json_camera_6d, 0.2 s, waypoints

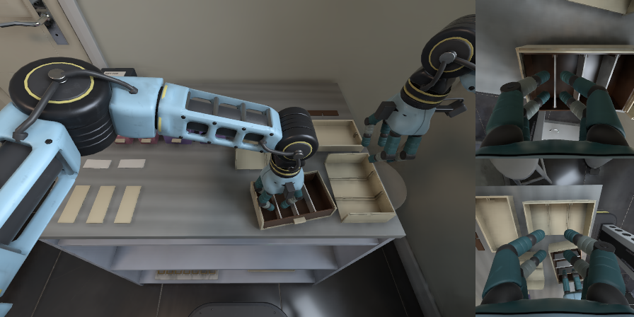R 303 -20 486, 0 60 80, 0 80 -60, 27, tips 18 -22 131, 19 22 131, -19 22 131, -19 -22 131. L 90 95 539, 0 60 80, 98 -15 11, 14, tips 19 15 131, 19 -15 131, -19 -16 131, -19 16 131. Base. Head 0 53. Camera 535, 0 -60 -80
{"right": {"position": [0.303, -0.020, 0.486], "rotation": [1.000, -0.002, 0.003, 0.003, 0.797, -0.604], "gripper": 0.027, "thumb": [0.018, -0.022, 0.131], "index": [0.019, 0.022, 0.131], "middle": [-0.019, 0.022, 0.131], "ring": [-0.019, -0.022, 0.131]}, "left": {"position": [0.090, 0.095, 0.539], "rotation": [-0.185, -0.785, 0.591, 0.983, -0.149, 0.109], "gripper": 0.014, "thumb": [0.019, 0.015, 0.131], "index": [0.019, -0.015, 0.131], "middle": [-0.019, -0.016, 0.131], "ring": [-0.019, 0.016, 0.131]}, "base": [0.000, 0.000, 0.000], "head": [-0.001, 0.920]}

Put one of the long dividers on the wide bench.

{"right": {"position": [0.303, -0.020, 0.486], "rotation": [1.000, -0.003, 0.002, 0.003, 0.797, -0.605], "gripper": 0.027, "thumb": [0.018, -0.022, 0.131], "index": [0.019, 0.022, 0.131], "middle": [-0.019, 0.022, 0.131], "ring": [-0.019, -0.022, 0.131]}, "left": {"position": [0.089, 0.099, 0.546], "rotation": [-0.185, -0.785, 0.591, 0.983, -0.150, 0.109], "gripper": 0.015, "thumb": [0.019, 0.016, 0.131], "index": [0.019, -0.016, 0.131], "middle": [-0.019, -0.015, 0.131], "ring": [-0.019, 0.017, 0.131]}, "base": [0.000, 0.000, 0.000], "head": [-0.002, 0.920]}
